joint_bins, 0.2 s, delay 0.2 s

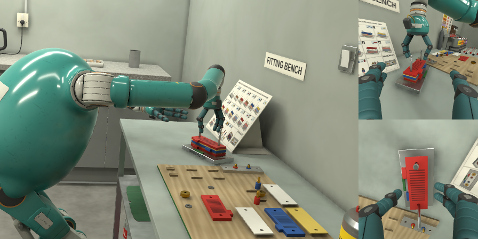R joints 109 43 -59 64 82 -100 40, 636 -127 115, 0 0 -100, 100 8 0, 66, tips 0 -42 146, 12 41 147, -12 41 147. L joints 73 66 -59 110 14 6 145, 559 19 129, 42 -90 -8, -91 -42 0, 126, tips 0 75 145, 12 -74 147, -12 -74 147. Torso joints 367. Base. Camera -479 -1547 583, 54 80 -24, 84 -53 11

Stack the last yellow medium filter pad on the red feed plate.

128 137 132 137 131 123 132 138 128 128 128 128 128 128 128 128 128 128 128 128 128 128 128 128 255 128 128 128 128 128 128 128 128 128 128 128 128 128
